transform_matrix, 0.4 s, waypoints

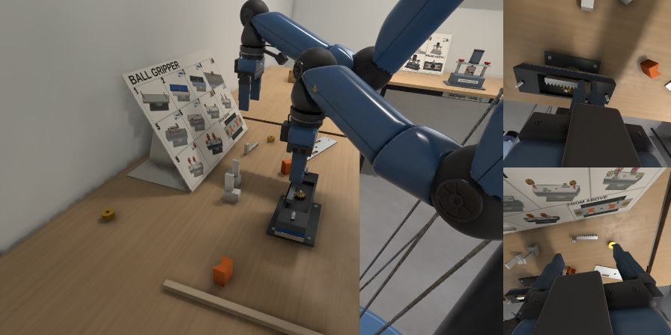R 530 -319 157, 0 0 -100, 0 -100 0, 94. L 335 -73 95, 0 0 -100, -1 -100 0, 11. Base. Camera 292 459 426, 23 -82 -52, -95 -30 6
right matrix: 1.000 0.000 0.000 0.530 0.000 -1.000 0.000 -0.319 0.000 0.000 -1.000 0.157; gripper: 0.094
left matrix: 1.000 -0.009 -0.001 0.335 -0.009 -1.000 -0.003 -0.073 -0.001 0.003 -1.000 0.095; gripper: 0.011
base: 0.000 0.000 0.000

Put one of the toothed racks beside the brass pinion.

right matrix: 1.000 0.000 0.000 0.530 0.000 -1.000 0.000 -0.319 0.000 0.000 -1.000 0.156
left matrix: 1.000 -0.012 0.000 0.335 -0.012 -1.000 -0.002 -0.073 0.000 0.002 -1.000 0.091; gripper: 0.000
base: 0.000 0.000 0.001
